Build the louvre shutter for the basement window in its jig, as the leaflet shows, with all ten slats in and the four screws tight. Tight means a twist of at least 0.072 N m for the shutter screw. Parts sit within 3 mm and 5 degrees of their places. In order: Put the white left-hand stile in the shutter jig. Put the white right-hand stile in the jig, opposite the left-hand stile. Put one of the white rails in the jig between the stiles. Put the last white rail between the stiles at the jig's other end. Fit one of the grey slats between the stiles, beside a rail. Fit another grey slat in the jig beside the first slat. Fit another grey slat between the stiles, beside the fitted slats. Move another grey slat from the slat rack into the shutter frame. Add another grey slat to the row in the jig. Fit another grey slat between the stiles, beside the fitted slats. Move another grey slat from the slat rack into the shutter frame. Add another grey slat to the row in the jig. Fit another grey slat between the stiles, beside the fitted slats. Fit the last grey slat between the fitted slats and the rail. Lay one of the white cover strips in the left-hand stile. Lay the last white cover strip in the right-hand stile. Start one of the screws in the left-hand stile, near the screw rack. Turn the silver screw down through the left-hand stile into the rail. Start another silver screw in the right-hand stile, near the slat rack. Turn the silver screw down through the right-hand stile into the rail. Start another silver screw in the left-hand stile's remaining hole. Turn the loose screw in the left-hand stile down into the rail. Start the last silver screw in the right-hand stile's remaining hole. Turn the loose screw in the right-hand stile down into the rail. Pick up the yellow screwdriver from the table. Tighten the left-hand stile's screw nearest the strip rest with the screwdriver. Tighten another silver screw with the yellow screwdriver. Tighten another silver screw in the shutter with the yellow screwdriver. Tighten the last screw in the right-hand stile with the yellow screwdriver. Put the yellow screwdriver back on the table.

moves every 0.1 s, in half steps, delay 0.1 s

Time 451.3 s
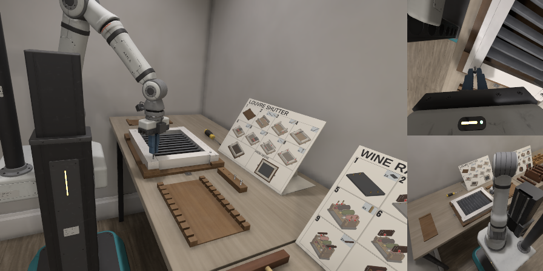C518 R463584460500600500556500583008e395462474

R498508500
R500508500
R500508500
R500508500
R500508500
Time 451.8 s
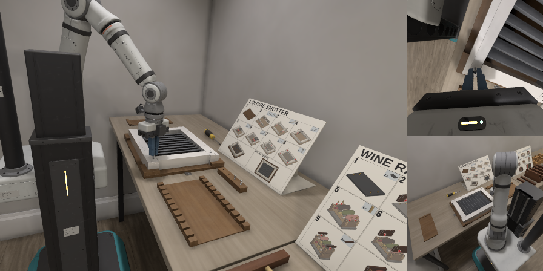C518 R462586460500600500556500583008e397462474

R500508500
R500508502
hold
R500502500
hold
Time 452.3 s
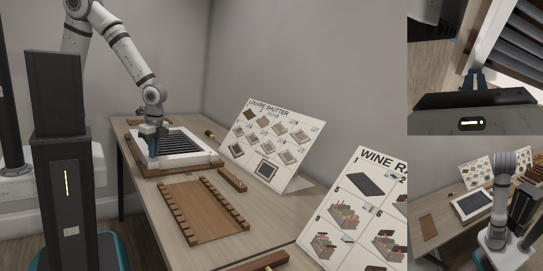C518 R462588460500600500556500583008e398463473

R500502500
hold
R500502500
R500502500
R500504500
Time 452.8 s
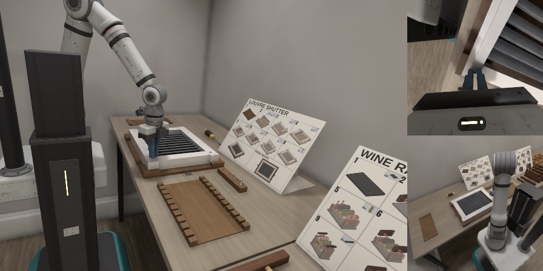C518 R462589460500600500556500583008e399463473

hold
hold
R498502500
hold
R500502500
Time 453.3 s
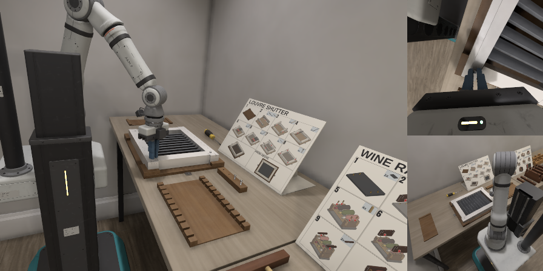C518 R462590460500600500556500583008e399463473

R498498500
hold
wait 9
R498498500500522500500
R498498500500548500500
R498498500500578500500
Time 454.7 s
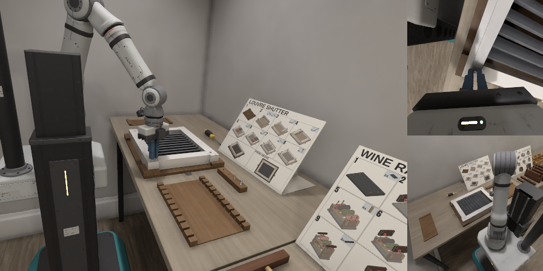C518 R463590460501600500564500577008e399463473

R498498500500600500500
R498498500500612500500
R500498500500612500500
R500498500500612500500
R500498500502612500500
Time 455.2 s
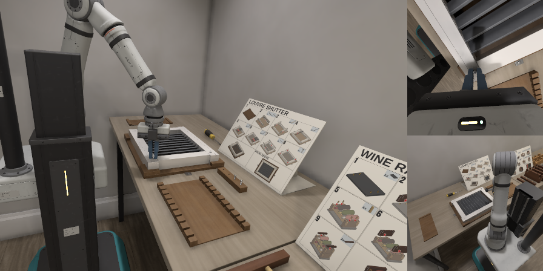C518 R462590459500600500600500497008e399463473

R500498502502612500500
R500498502500612500500
R500498502500612500500
R500498500500612500500
R500498500500612500500
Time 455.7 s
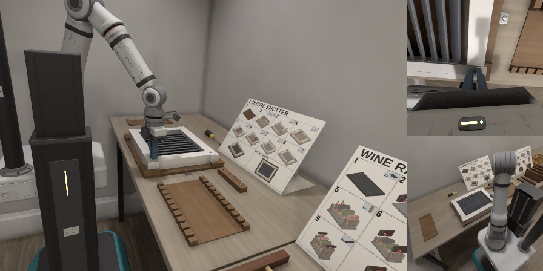C518 R462590459500600500551499414008e399463473

R500498500500612500500
R500498500500612498500
R500498500500612498500
R500498500500612500500
R500498500502612500500
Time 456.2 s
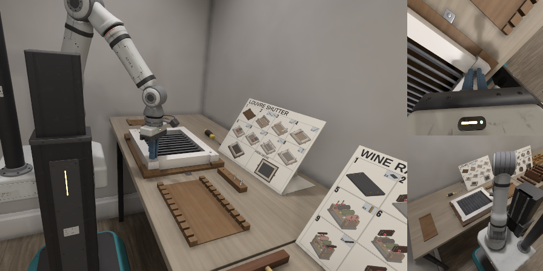C518 R461590459500600499455499411008e399463473

R500498500502612500500
R500498498500612498500
R500498498500614500500
R500498500500614500500
R500498500500612500500
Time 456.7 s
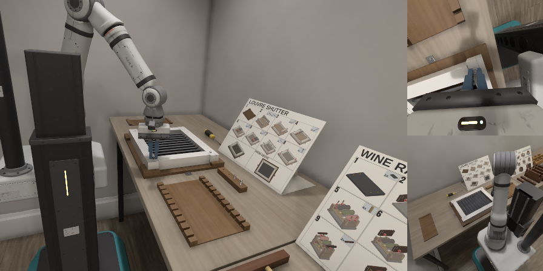C518 R461590460500600500400500491008e399463473

R500498500500612500500
R500498500500612500500
R498498500500612500500
R498498500500612498500
R498498500500608498500
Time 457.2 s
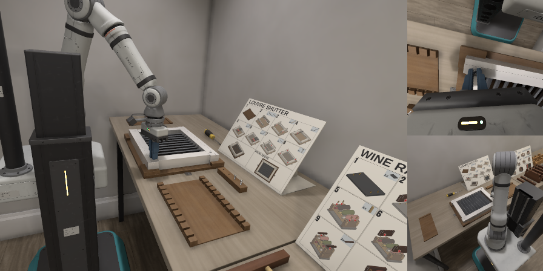C518 R462590460500600500438500579008e400463473

R498498500500590500500
R498498500500566502500
R498498500500536500500
hold
R498498500500502500500
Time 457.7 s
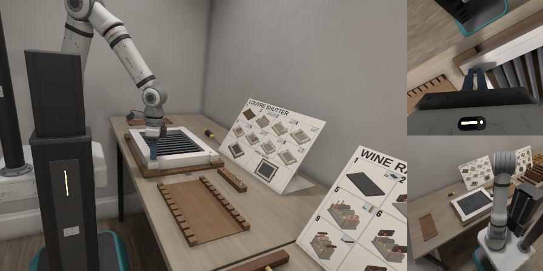C518 R462590460501600500494500600008e399463473

hold
R498498500500500500515
R498498500500498500507
hold
hold
hold
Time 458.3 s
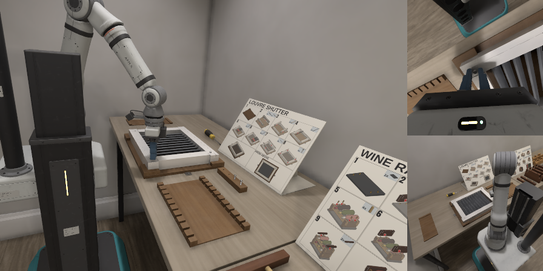C518 R462590460501600500494500600015e399463473

hold
R500500500500496500500
R500500500500478500500
R500500500500454500500
R500500500500424500500
R500500500498400500500
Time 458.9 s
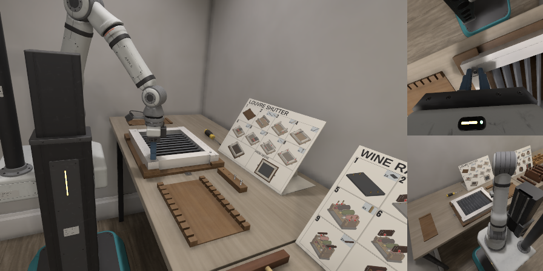C518 R462590460500600500478500597015e399463473

R500500500498388500500
R500500502500386502500
R500500500500386502500
R500500500500386500500
R500498500500384500500
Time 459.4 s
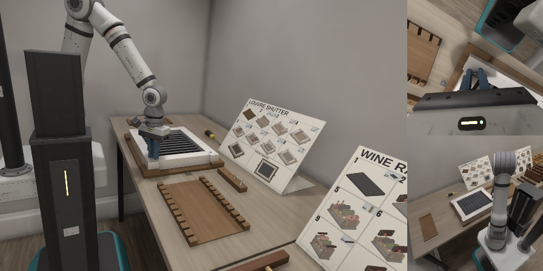C518 R461590460500600500412500547015e399463473

R500498500500384500500
R500500500500386500500
R498500500500386500500
R500500500498386500500
R500500500498386500500
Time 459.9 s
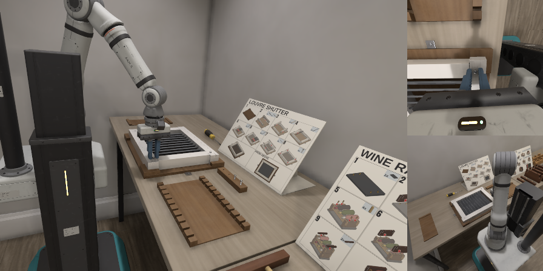C518 R461590459501600500420500440015e399463473

R500500500500386500500
R500498500500386502500
R500498500500386500500
R500500502498386500500
R500500500498386500500
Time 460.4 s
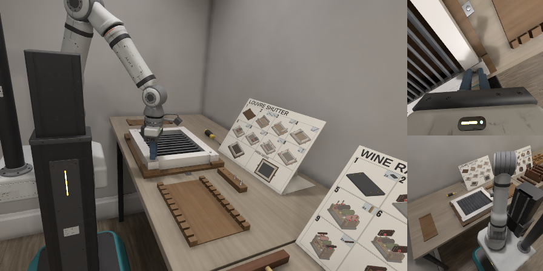C518 R462589459501600500509500400015e399463473

R500500500500384500500
R500500500500384500500
R500500500500386500500
R500500502498386500500
R500500500498386500500
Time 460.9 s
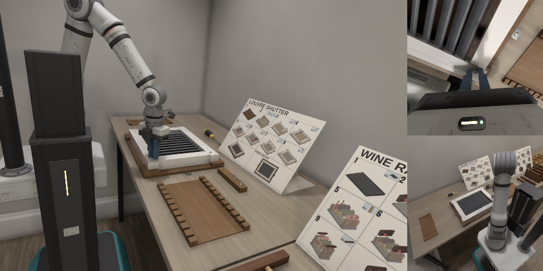C518 R462590459501600500590499456015e399463473

R498500500500386500500
R500500500500386500500
R500500500500386500500
R500500500500390500500
R500498500500408500500
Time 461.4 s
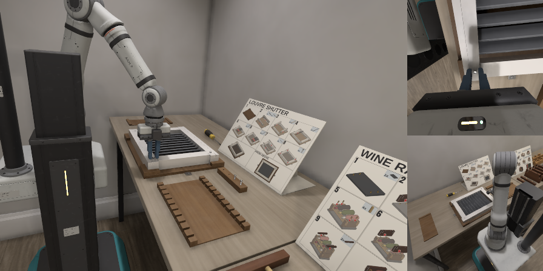C518 R463590460500600500584500554015e399463473

R500498500498432500500
R500500500498462500500
hold
hold
R500498500500502500485
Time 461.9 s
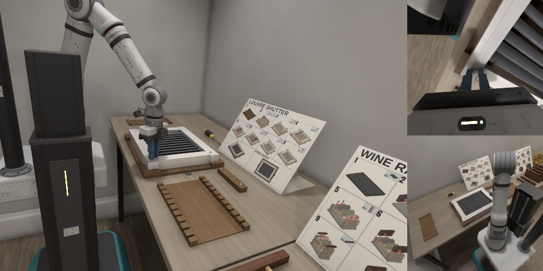C518 R462590460500600499546500589015e399463473

hold
hold
hold
hold
hold
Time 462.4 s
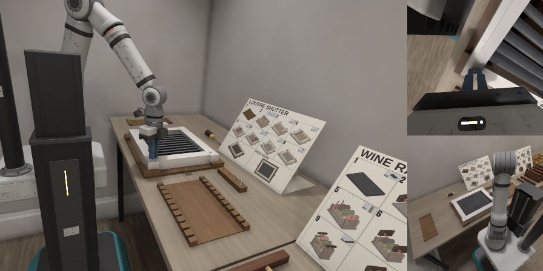C518 R462589460500600499547500588008e399463473

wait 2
R500500500502522500500
R500500500502548500500
R500500500500578500500
R500500500500600500500
R500500500500612500500
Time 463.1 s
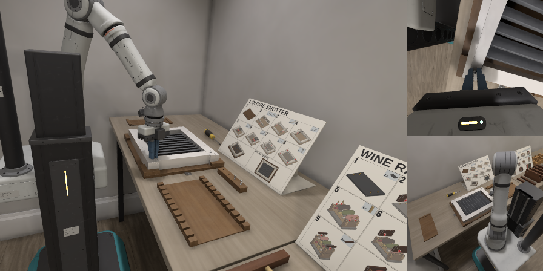C518 R462589460500600500566500575008e399463473

R500500500500614500500
R500500500500614500500
R500500500500614500500
R500500500500614500500
R500500500500614500500
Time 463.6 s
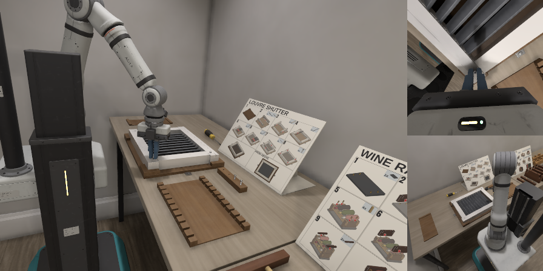C518 R462589459500600500597500476008e399463473

R500500500500614500500
R500500500500614500500
R500500500500614498500
R500500500500614498500
R500500500500614500500
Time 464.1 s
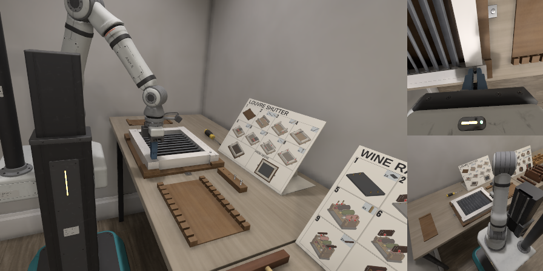C518 R462590459500600500540500408008e399463473

R500500500502614500500
R500500500502614500500
R498500500500614500500
R498500500500614500500
R500500500500614500500
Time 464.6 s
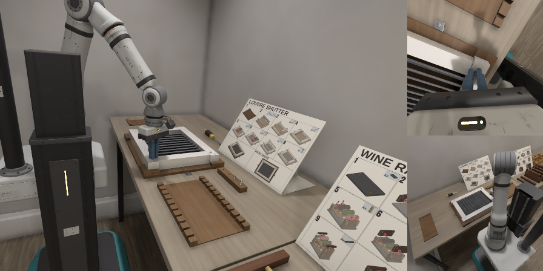C518 R461590459500600500443500418008e399463473

R500500500500614500500
R500500500500614500500
R500500502500614498500
R500500502500614498500
R500500502500614498500
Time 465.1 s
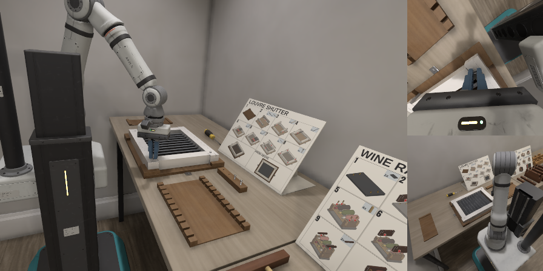C518 R461590460500600499401500516008e399463473

R500500500502614500500
R500500500502614500500
R500500500500610500500
R500500500498592498500
R500500500500568500500
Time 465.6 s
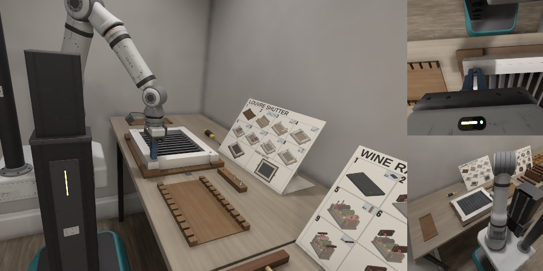C518 R462590460500600500461500592008e399463473

R500500500500536500500
R500500500500514500500
hold
hold
R500500500500498500514
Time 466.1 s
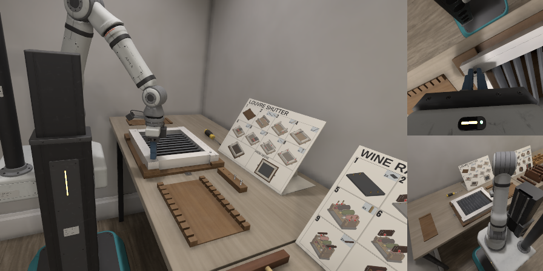C518 R462590460500600500493500600008e399463473

R500500500500498500507
hold
hold
hold
hold
R500500500500496500500
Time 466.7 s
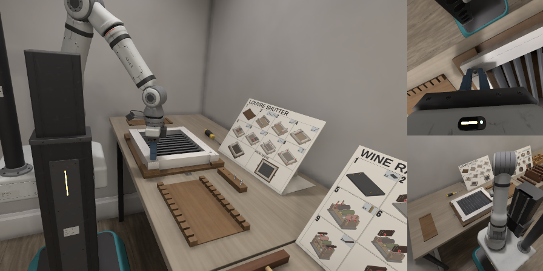C518 R462590460500600500492500600015e399463473

R500500500500478500500
R500500500500454500500
R498500500500424500500
R498500500500400500500
R500500500500388500500
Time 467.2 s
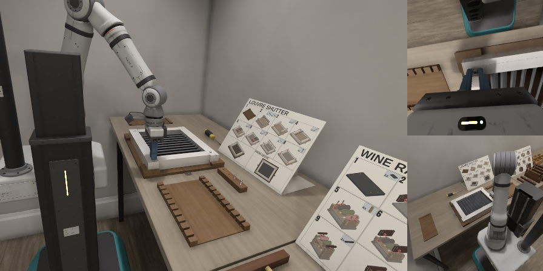C518 R462590460500600500453500588015e399463473

R500500500500386500500
R500500502500386500500
R500498502500386500500
R500498500498386500500
R500500500498386500500
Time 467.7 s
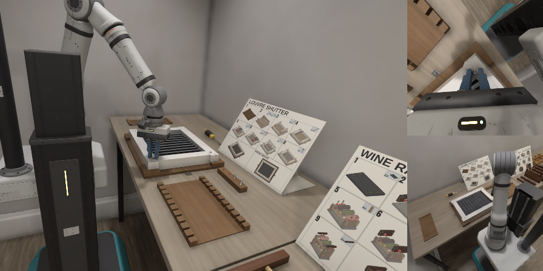C518 R461590460500600500400500506015e399463473

R500500500500386500500
R500500500500386502500
R500500500500386500500
R500500500500386500500
R500500500500386500500
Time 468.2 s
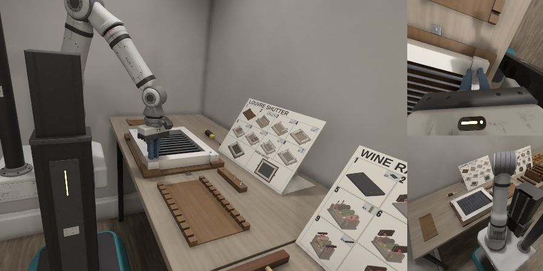C518 R461590459501600500442500418015e399463473

R500500500498386500500
R500500500498386500500
R500498500500386500500
R500500500500386500500
R500500500498386500500
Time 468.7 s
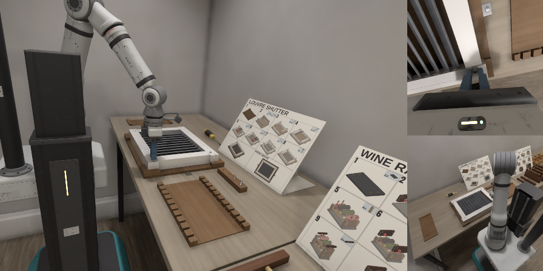C518 R462590459501600500539500408015e399463473

R500500500498384500500
R500500500500384500500
R500500500500386500500
R500500500498386500500
R500498500498386500500
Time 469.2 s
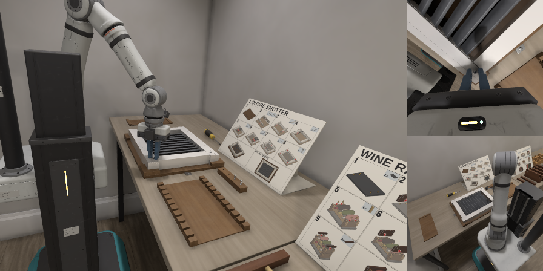C518 R462590459501600500599499486015e399463473

R500500500500386500500
R500500500500386500500
R500500500500390500500
R500500500500408500500
R500500500500434500500
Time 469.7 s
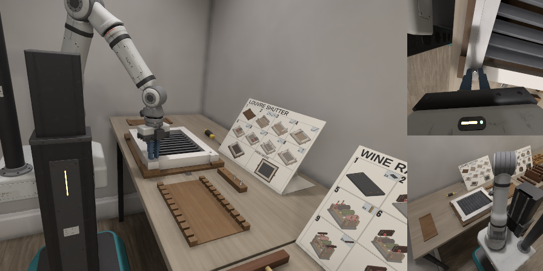C518 R462590460500600500565500576015e399463473

R500500500500464500500
hold
hold
R500500500500500500485
hold
hold
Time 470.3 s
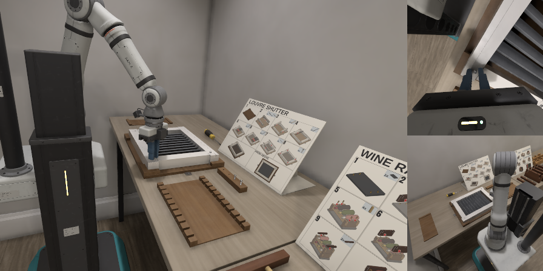C518 R462590460500600500546500589015e399463473

hold
hold
hold
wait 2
R498500500500524500500
R498498500500550500500
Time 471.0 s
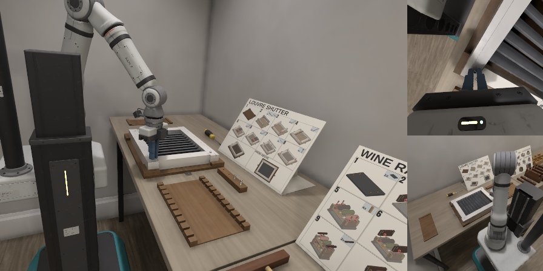C518 R462590460500600500547500588008e399463473

R498498500500578500500
R498498500500600500500
R498498500500612500500
R498498500500614500500
R498498502500614500500
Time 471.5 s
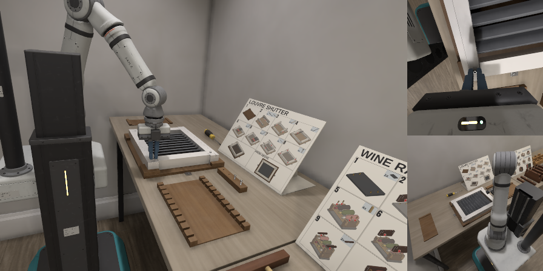C518 R463590459501600500596499527008e399463473

R498498502502614500500
R500498500502614500500
R500498500502616500500
R500498500500616500500
R500498500500614500500
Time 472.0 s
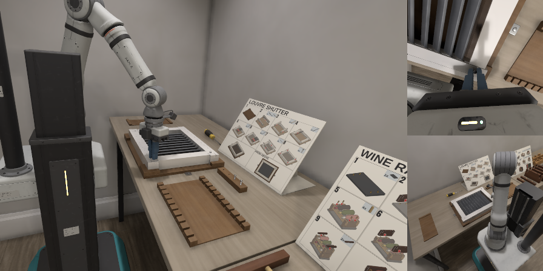C518 R462590459501600500573499431008e399463473

R500498500500614500500
R500498500500614500500
R500498500500614500500
R500498500502614500500
R500498500502616498500
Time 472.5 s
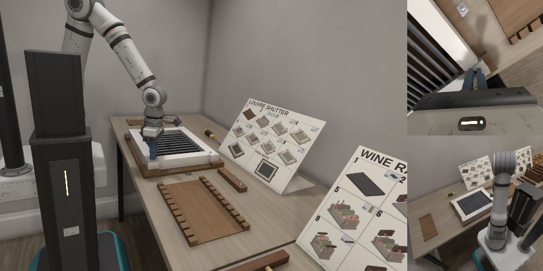C518 R461590459500600499479499402008e400463473

R500498500500616498500
R500498500500614500500
R500498500500614500500
R500498500500614500500
R500498500500614500500
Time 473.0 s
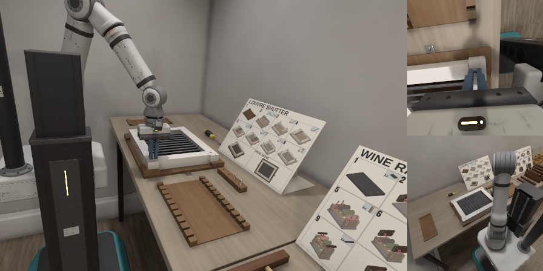C518 R461590459500600499409500458008e400463473

R500498500502614500500
R500498500500616498500
R500498500500616498500
R500498500500614500500
R500498500500614500500
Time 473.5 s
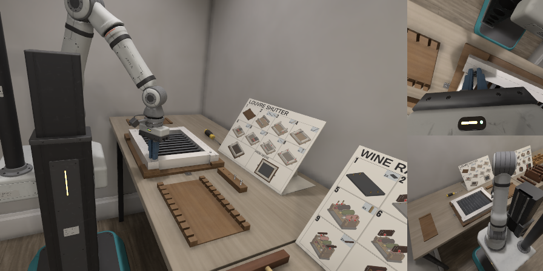C518 R461590460500600500423500564008e400463473

R500498500500610500500
R500498500500592498500
R500498500500568500500
R500498500500538500500
hold
